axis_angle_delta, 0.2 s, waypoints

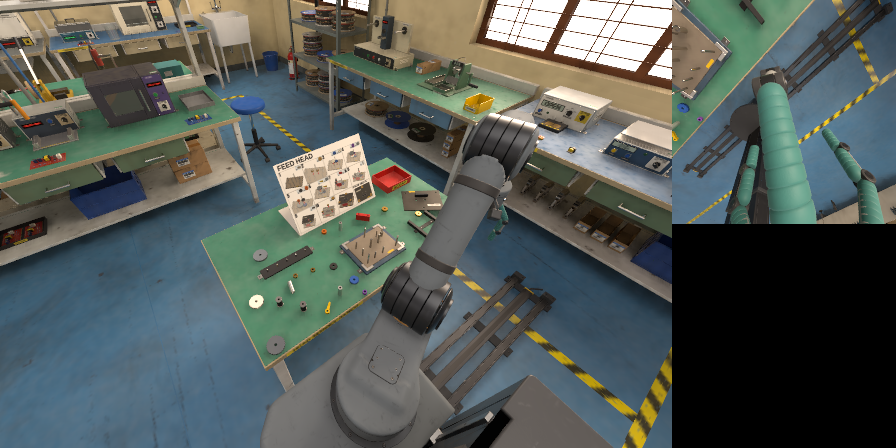R 228 -530 229, 0 0 -100, 0 -100 0, 128. Base. Camera 5 122 854, 56 -40 -72, -58 -81 0

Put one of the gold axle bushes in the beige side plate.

position: 0.0 0.0 -2.0
base: 0.0 0.0 0.0
